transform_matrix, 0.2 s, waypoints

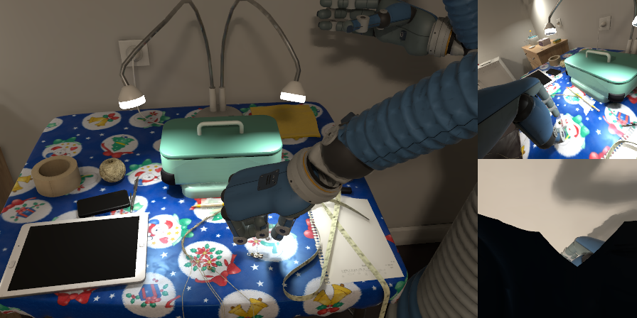R 510 -273 346, 100 3 4, 3 -100 -5, 154, tips 26 -17 196, 37 167 199, 7 168 200, -22 168 194. L 744 117 53, -8 -22 -97, -96 29 1, 19, tips 26 -44 198, 28 -107 200, 11 -71 105, -18 -67 93. Camera 842 759 674, -7 -82 -57, -100 9 -1
right matrix: -0.037 0.031 0.999 0.510 -0.049 -0.998 0.029 -0.273 0.998 -0.047 0.038 0.346; gripper: 0.154; thumb: 0.026 -0.017 0.196; index: 0.037 0.167 0.199; middle: 0.007 0.168 0.200; ring: -0.022 0.168 0.194
left matrix: -0.283 -0.956 -0.078 0.744 -0.929 0.293 -0.224 0.117 0.237 0.009 -0.971 0.053; gripper: 0.019; thumb: 0.026 -0.044 0.198; index: 0.028 -0.107 0.200; middle: 0.011 -0.071 0.105; ring: -0.018 -0.067 0.093

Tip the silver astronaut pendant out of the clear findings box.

right matrix: -0.036 0.032 0.999 0.510 -0.050 -0.998 0.030 -0.273 0.998 -0.049 0.038 0.346
left matrix: -0.299 -0.954 -0.026 0.739 -0.954 0.299 -0.031 0.111 0.037 0.016 -0.999 0.054; gripper: 0.005; thumb: 0.027 -0.048 0.197; index: 0.029 -0.103 0.199
